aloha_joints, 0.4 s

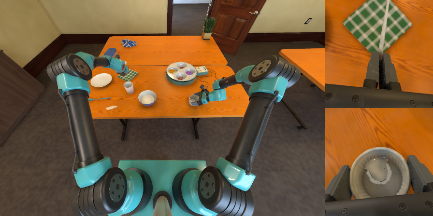R joints 19 51 93 56 45 44, 621 -265 39, 28 77 -58, 94 -34 0, 89. L joints 12 54 66 138 -20 22, 853 336 132, 62 10 -78, 12 -99 -3, 6. Camera 42 0 750, 57 0 -82, 0 -100 0
[0.208, 0.951, 1.151, 2.410, -0.348, 0.384, 0.06, 0.329, 0.886, 1.624, 0.974, 0.787, 0.766, 0.95]

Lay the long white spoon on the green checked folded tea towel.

[0.214, 1.068, 0.965, 2.559, -0.494, 0.305, 0.00, 0.329, 0.885, 1.624, 0.974, 0.788, 0.766, 0.85]
